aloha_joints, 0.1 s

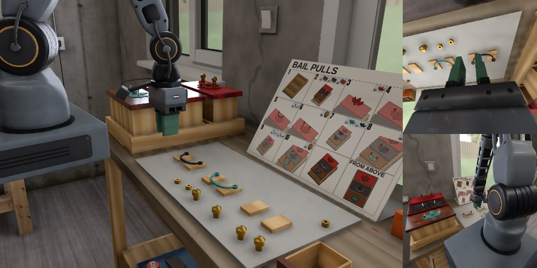R joints 25 17 141 1 22 -20, 320 -119 128, 0 1 -100, 11 99 1, 22. Torso joints 581. Base. Camera -81 -795 376, 56 76 -32, 80 -60 0
[0.437, 0.294, 2.460, 0.025, 0.389, -0.348, 0.23, 0.581, 0.000, 0.000, 0.000]

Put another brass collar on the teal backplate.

[0.560, 0.450, 2.411, -0.003, 0.277, -0.436, 0.23, 0.581, 0.000, 0.000, 0.000]
